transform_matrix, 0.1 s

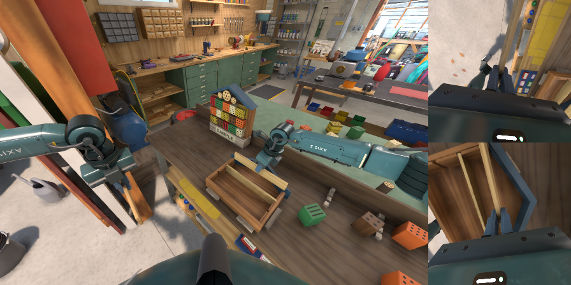R 535 -192 90, 13 14 -98, 70 -71 -1, 7. L 377 272 189, 1 0 -100, 64 -77 1, 7. Base. Head 0 40. Camera 114 0 587, 77 0 -64, 0 -100 0
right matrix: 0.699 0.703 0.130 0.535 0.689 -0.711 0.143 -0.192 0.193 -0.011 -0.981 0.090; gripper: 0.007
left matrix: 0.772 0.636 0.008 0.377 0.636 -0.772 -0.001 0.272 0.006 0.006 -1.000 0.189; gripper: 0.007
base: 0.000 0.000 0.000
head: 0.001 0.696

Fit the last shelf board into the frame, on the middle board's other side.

right matrix: 0.698 0.704 0.131 0.537 0.689 -0.710 0.143 -0.194 0.193 -0.010 -0.981 0.087; gripper: 0.000
left matrix: 0.772 0.636 0.009 0.377 0.636 -0.772 -0.001 0.271 0.006 0.007 -1.000 0.190; gripper: 0.000
